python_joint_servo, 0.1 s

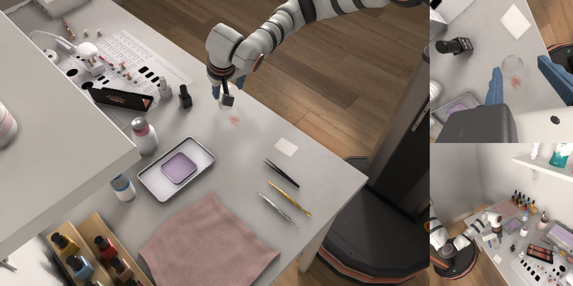R joints -1 56 107 43 -106 117, 352 -451 808, -6 -25 -97, -97 26 0, 62. Torso joints 701. Camera 772 58 1477, -36 -47 -81, -73 68 -7
arm.servo_j([-0.014, 0.980, 1.874, 0.757, -1.847, 2.036])
arm.gripper.move(0.062)
torso.move(0.701)

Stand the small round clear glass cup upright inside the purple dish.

arm.servo_j([0.005, 0.904, 1.829, 0.675, -1.845, 1.985])
